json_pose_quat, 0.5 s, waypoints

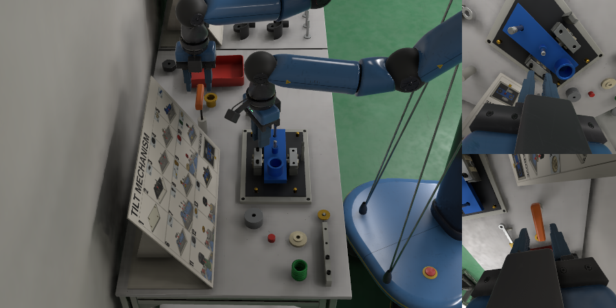R 685 -227 169, 0 0 -100, 90 -43 0, 40. L 599 -37 112, 1 0 -100, -9 100 0, 19. Base. Camera 1071 986 1286, -24 -63 -74, -92 40 -4
{"right": {"position": [0.685, -0.227, 0.169], "rotation": [0.001, -0.844, -0.536, -0.002], "gripper": 0.040}, "left": {"position": [0.599, -0.037, 0.112], "rotation": [0.003, -0.045, 0.999, 0.001], "gripper": 0.019}, "base": [0.000, 0.000, 0.000]}

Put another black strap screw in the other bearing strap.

{"right": {"position": [0.685, -0.226, 0.169], "rotation": [0.000, -0.845, -0.534, -0.003]}, "left": {"position": [0.597, 0.044, 0.112], "rotation": [0.002, -0.542, 0.841, 0.002], "gripper": 0.022}}
